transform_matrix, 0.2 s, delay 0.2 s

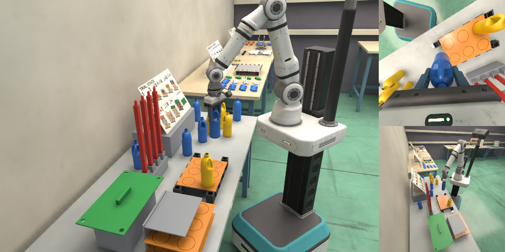R 394 -156 288, -1 -1 -100, 96 29 -1, 54. Base. Camera 1151 886 868, -45 -78 -43, -85 52 -5
matrix: -0.286 0.958 -0.005 0.394 0.958 0.286 -0.009 -0.156 -0.007 -0.007 -1.000 0.288; gripper: 0.054
base: 0.000 0.000 0.000

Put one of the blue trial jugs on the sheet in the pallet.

matrix: -0.556 0.831 0.002 0.442 0.831 0.556 0.002 -0.098 0.001 0.003 -1.000 0.273; gripper: 0.050
